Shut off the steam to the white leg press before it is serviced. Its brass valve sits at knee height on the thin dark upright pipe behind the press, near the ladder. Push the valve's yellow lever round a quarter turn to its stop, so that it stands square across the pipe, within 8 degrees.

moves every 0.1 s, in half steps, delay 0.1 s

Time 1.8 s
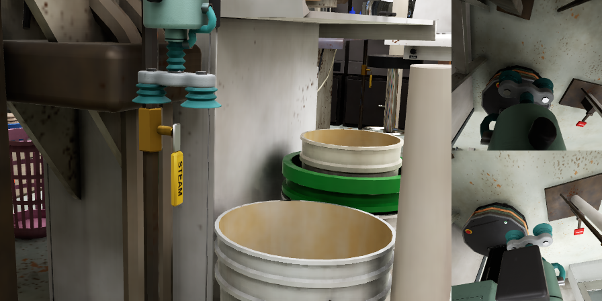C512 R487521369500600499588499453040e441411338 L407525435500600499588500452040e347427413

hold
R501502504
R502508523504502502500
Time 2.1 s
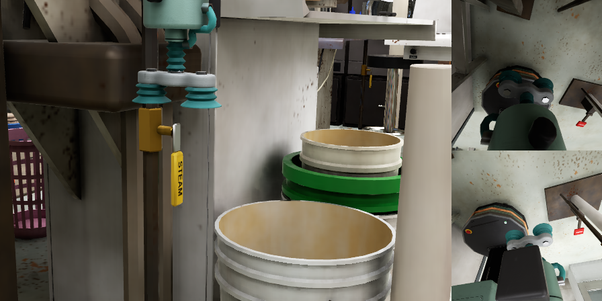C512 R487521369500600499588499453040e441411338 L407525435500600499588500452040e347427413

R504522552512506506500e531518519
R506536582518512511500e549532533
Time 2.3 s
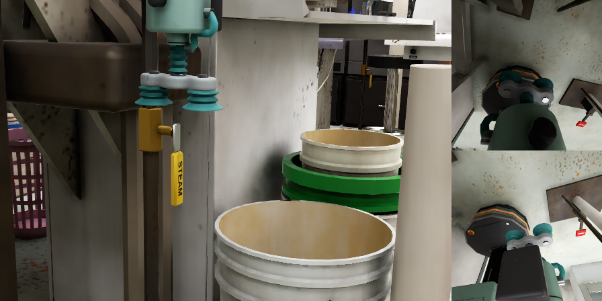C512 R487522373499600502588502452040e442411339 L407525435500600500588500452040e347427413

R507550610525518517500e567548543
R504560626529522523500e580564548
